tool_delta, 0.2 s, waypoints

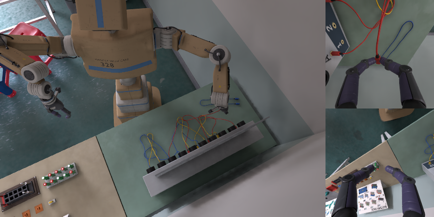R -508 976 316, -2 98 -20, 99 -1 -15, 25, tips 0 -21 146, 0 21 147. L 384 1169 437, 30 94 19, -51 -1 86, 6, tips 0 7 144, 0 -15 145. Base. Camera 2144, 1 94 35, 100 -1 0

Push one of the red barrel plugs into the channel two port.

R500500500500500500499t500500500i500500500 L502484499507505518494t500483490i500525488 B500500500
